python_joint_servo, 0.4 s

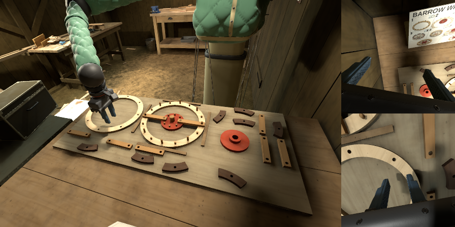R joints 78 59 -101 104 -103 71 -48, 724 -362 77, 0 0 -100, 99 11 0, 36. L joints 120 -23 128 82 66 63 118, 948 374 431, 20 2 -98, -24 -97 -7, 110. Torso joints 871. Camera 1092 140 531, -68 -36 -64, -40 91 -9
right.servo_j([1.354, 1.022, -1.765, 1.819, -1.789, 1.231, -0.833])
right.gripper.move(0.036)
left.servo_j([2.100, -0.393, 2.238, 1.423, 1.146, 1.093, 2.068])
left.gripper.move(0.110)
torso.move(0.871)

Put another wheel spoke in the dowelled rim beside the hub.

right.servo_j([1.365, 1.031, -1.749, 1.607, -1.706, 1.215, -1.068])
left.servo_j([2.101, -0.392, 2.237, 1.423, 1.146, 1.094, 2.068])
